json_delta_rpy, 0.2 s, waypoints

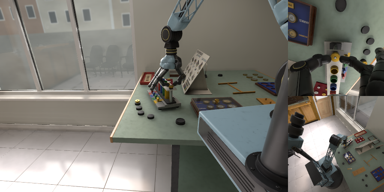R 627 195 141, 0 0 -100, -9 100 0, 22, tips 0 -25 158, 30 118 162, 0 20 160, -30 116 164. Base. Camera -233 431 441, 92 -9 -38, -11 -99 -5

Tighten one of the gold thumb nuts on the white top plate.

{"arm": {"position": {"x": 0.1, "y": 0.1, "z": -1.2}, "rotation": {"roll": 0.0, "pitch": 0.0, "yaw": -23.5}, "grip": 0.05, "thumb": {"thumb_x": 0.0, "thumb_y": 3.8, "thumb_z": -1.7}, "index": {"index_x": 0.0, "index_y": -1.8, "index_z": 1.3}, "middle": {"middle_x": 0.0, "middle_y": -4.7, "middle_z": -1.5}, "ring": {"ring_x": 0.0, "ring_y": 4.8, "ring_z": -3.5}}}
